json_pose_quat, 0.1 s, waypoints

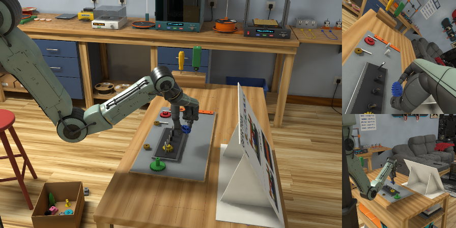R 630 -157 91, 3 -16 -99, 94 35 -3, 25, tips 20 26 148, 19 87 149, 8 54 75, -13 51 68. Base. Camera -8 -1076 740, 47 75 -47, 85 -52 1
{"arm": {"position": [0.630, -0.157, 0.091], "rotation": [0.056, 0.566, 0.820, -0.057], "gripper": 0.025, "thumb": [0.020, 0.026, 0.148], "index": [0.019, 0.087, 0.149], "middle": [0.008, 0.054, 0.075], "ring": [-0.013, 0.051, 0.068]}, "base": [0.000, 0.000, 0.000]}

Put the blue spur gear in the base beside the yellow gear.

{"arm": {"position": [0.625, -0.156, 0.092], "rotation": [0.061, 0.592, 0.801, -0.071], "gripper": 0.010, "thumb": [0.020, 0.037, 0.146], "index": [0.021, 0.076, 0.148], "ring": [-0.013, 0.050, 0.068]}}
